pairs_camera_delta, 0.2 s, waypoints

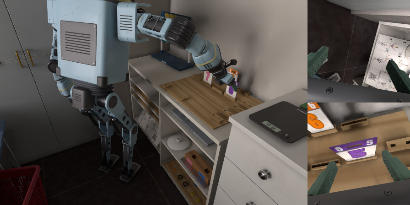R 423 -93 1142, 59 46 67, 49 46 -74, 85. L -508 73 1732, 47 45 76, 71 -71 -2, 110. Base. Camera 1435, -3 -84 -55

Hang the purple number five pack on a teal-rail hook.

R: position x=+1 y=+1 z=+2 | L: position x=+0 y=+0 z=+0 | base forward=+0 left=+0 turn_left=+0.0
